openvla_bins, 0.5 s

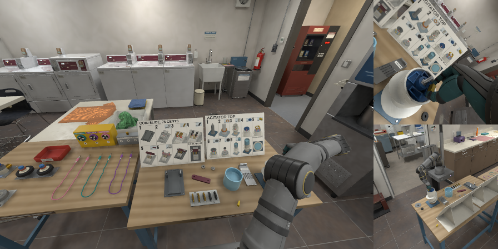R 507 169 675, 0 82 57, -12 -57 82, 10, tips 13 24 105, 13 55 106, 5 38 53. Base. Camera 719, 0 -83 -56

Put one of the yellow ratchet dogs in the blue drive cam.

128 133 132 128 127 127 0 128 128 128 128 128 128 128 128 128 128 128 128
